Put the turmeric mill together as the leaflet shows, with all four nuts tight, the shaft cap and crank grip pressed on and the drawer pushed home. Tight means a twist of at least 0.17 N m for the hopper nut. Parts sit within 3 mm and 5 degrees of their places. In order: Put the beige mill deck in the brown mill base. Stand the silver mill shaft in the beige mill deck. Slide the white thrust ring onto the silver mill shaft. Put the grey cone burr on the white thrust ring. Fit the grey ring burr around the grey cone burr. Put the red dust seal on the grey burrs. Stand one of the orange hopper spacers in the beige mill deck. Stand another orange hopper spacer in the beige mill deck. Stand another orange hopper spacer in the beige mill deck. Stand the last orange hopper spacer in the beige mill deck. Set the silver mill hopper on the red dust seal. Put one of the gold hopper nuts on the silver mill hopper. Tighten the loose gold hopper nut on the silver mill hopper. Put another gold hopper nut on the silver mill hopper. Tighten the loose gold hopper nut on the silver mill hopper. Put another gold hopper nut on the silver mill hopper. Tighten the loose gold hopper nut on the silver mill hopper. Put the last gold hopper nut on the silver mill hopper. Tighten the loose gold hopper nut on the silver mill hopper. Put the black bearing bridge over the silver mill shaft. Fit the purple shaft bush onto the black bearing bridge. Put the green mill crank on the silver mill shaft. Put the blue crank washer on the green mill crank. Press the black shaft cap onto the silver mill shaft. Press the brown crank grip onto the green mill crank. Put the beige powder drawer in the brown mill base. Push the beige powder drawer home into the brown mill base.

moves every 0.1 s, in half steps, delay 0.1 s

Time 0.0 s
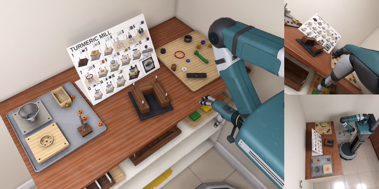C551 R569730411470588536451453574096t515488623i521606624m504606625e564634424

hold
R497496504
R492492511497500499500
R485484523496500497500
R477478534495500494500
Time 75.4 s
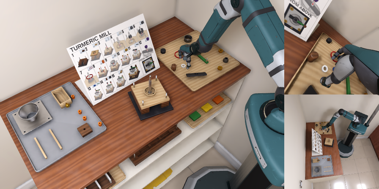C551 R553747505500600500463500593041t515508619i516585619m506543574e582616444

R502518499t501510487i501490488
R500518500t500505496i500501499
R500516500500500500500t499502499i499500500m500500498
R500514500t500505499i500498499m500500499
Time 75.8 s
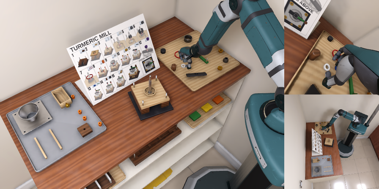C551 R553751505500600500463500593029t516517609i516578611m506543574e581619445

R500514500t500502498i500497497m500500501
R500510500i501498498m500500501
R500506500t500499499i500499499
R500504500t500501499i500496499m500500499
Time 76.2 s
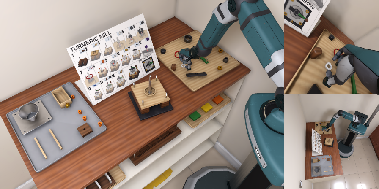C551 R553753506500600500463500593025t516519607i516575608m506543574e581621446

Rt501504499i501495499m500500497
hold
Rt500499500i500500501m500500501
Rt500501500i500499500m500500501
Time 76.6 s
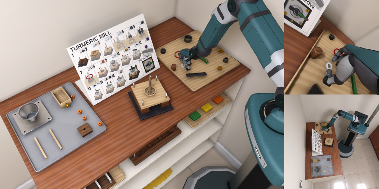C551 R553753506500600500463500593020t516522606i517571607m506543573e581621446

Rt500498500i500501500m500500502
R500502500t500501500i500498499m500500499
R500506500i499502500m500500501
R502508499
R502508499i500502501
hold
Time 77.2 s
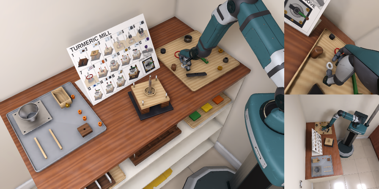C551 R553755505500600500463500593020t516522606i517572607m506543574e581622446

R500502500t500499500
R500502500
hold
R500502500
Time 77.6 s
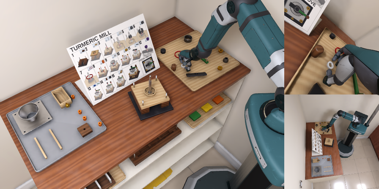C551 R553755505500600500463500593021t516522606i517572608m506543574e581623446

R500502500
R500502500
R498502501
hold
R500502500
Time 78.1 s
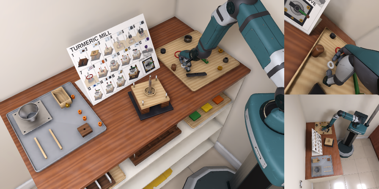C551 R553756506500600500463500593021t516521606i517572607m506543574e581623447

hold
Ri499500500
Rt501505500i500495500
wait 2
Ri500496500
Rt500501500i500496500
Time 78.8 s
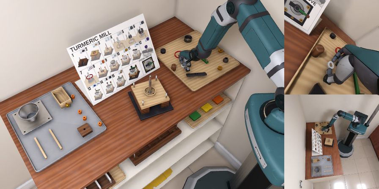C551 R553756506500600500463500593014t517526606i517567607m506543574e581623447

Rt500502501i500496501
Rt500503501i500496501
Rt500504500i500496500
Ri500495500
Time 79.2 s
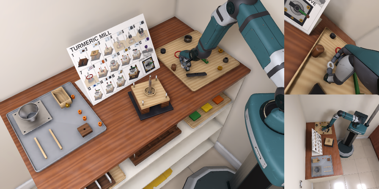C551 R553756506500600500463500593010t517528607i518563608m506543574e581623447

Rt500500499i500499499
Rt500502499i500497499m500500498
Rm500500497
R500502500t501504499i501496499m500500497
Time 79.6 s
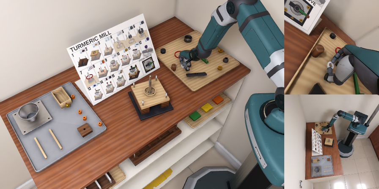C551 R553756506500600500463500593009t517529606i518562607m506543573e581623447

Rm500500497
Rm500500497
R500500500m500500497
R500498500m500500497
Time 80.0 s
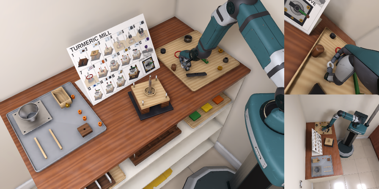C551 R553756505500600500463500593008t518530607i518562608m506543569e581623447

R500494500
R500488500m500500497
R500482500
R500482500
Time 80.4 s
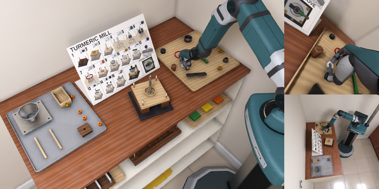C551 R553754506500600500463500593008t518530607i518562608m506543566e581621446

R499482498m500501499
R500482500
R500482500
R502482499
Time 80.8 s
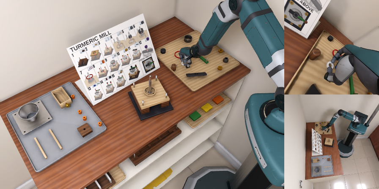C551 R553750505500600500463500593009t518530607i518562608m506544565e582618445

R500482500
R500488500
hold
hold
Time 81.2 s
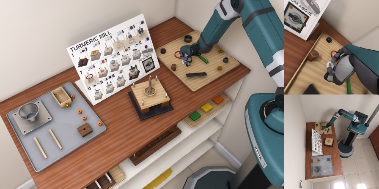C551 R553747505500600500463500593009t518530607i518562608m506544565e582616444

hold
R499492498
R499484498
R498474496
R498464492500498500500
R496450488
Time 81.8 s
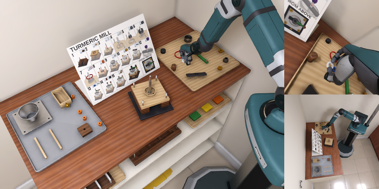C551 R553743505499600500463500593009t518530607i518562608m506544565e583611442

R493440486500498500500
R487432478499496498500
R480432468499492498500
R467440456499490498500
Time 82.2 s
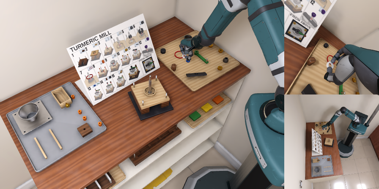C551 R551730501500600500460500592009t518530607i518562608m506544565e583600434

R456452446500488500500
R450464440500486500500
R449470438497484499500
R446472435497484499500
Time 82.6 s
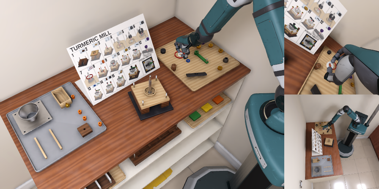C551 R542721489500600501451499587009t518530607i518562608m506544565e581591425

R444472436498484501500
R446472435500484500500
R445472434500482500500
R445474434500482500500
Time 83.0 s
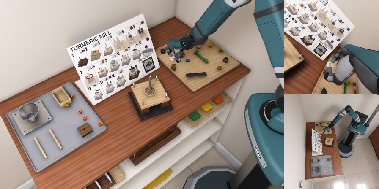C551 R531714476500600500441500581009t518530607i518562608m506544565e578586417

R445476434498484501500
R445476434498484501500
R448478434500482500500
R449486443500482500500
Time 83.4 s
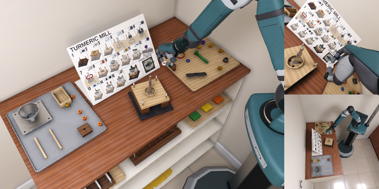C551 R520709463500600500431500573009t518530607i518562608m506544565e575582408

R452494448498486501500
R456502457498488501500
R463506462500490500500
R472508469500492500500
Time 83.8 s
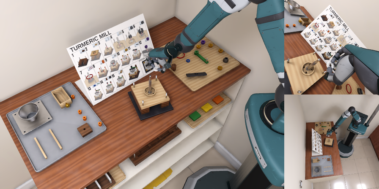C551 R511708453500600500424500565009t518530607i518562608m506544565e572582405

R477508476500494500500
R483506484500494500500
R488504490
hold
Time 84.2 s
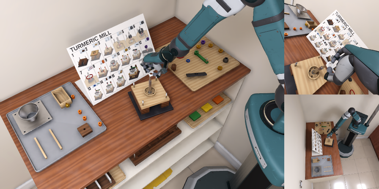C551 R507710449500600500421500561009t518530607i518562608m506544565e570583404

hold
R499500498
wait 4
R500502500
R500504500
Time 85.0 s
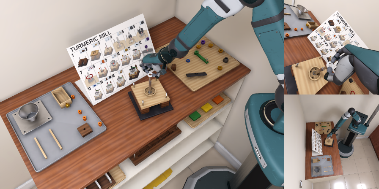C551 R507710448500600500421500561009t518530607i518562608m506544565e569583404

R500504500
R500506500
R500508500
R500510500
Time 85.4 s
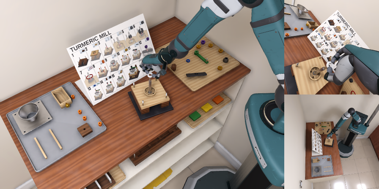C551 R507711448500600500421500561009t518530607i518562608m506544565e569584405

R500510500
R502512499
R501512497
R499512498
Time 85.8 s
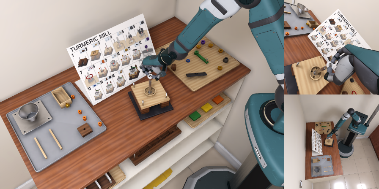C551 R507714448500600500421500561009t518530607i518562608m506544565e567586406

R498512501
R500512500
R500512500
R500510500
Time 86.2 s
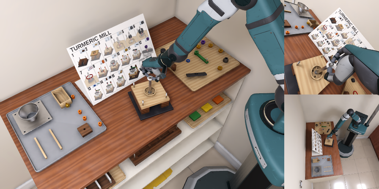C551 R507716448500600500421500561009t518530607i518562608m506544565e566587407

R500510500
R500508500
R500506500
R500504500
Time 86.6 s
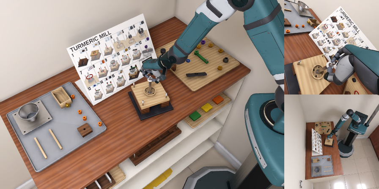C551 R507718448500600500421500561009t518530607i518562608m506544565e565588407

hold
hold
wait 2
R500502500
hold
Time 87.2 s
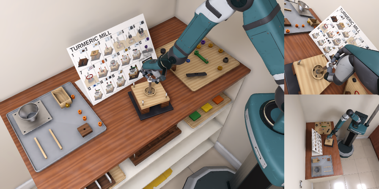C551 R507719448500600500421500561009t518530607i518562608m506544565e565589408

R500504500
hold
R500504500
hold
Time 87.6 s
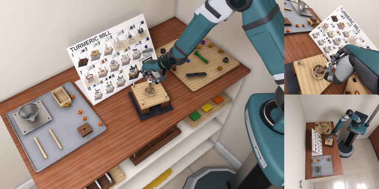C551 R507719448500600500421500561009t518530607i518562608m506544565e564589408

R500504500
hold
R500504500
R500504500
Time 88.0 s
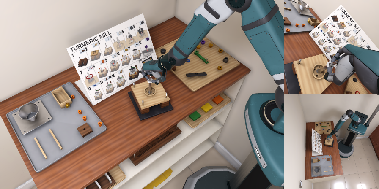C551 R507720448500600500421500561009t518530607i518562608m506544565e564590408

R500506500
R500506500
R500506500
R500506500
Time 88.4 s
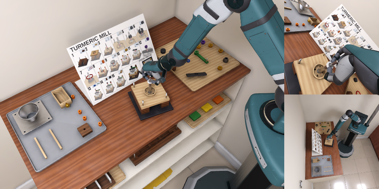C551 R507721448500600500421500561009t518530607i518562608m506544565e563590409

R500508500
R500508500
R500506500
R502506499
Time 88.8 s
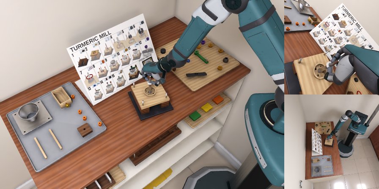C551 R506723448500600500421500561009t518530607i518562608m506544565e563591409

R502506499
R500506500
R500506500
R500508500
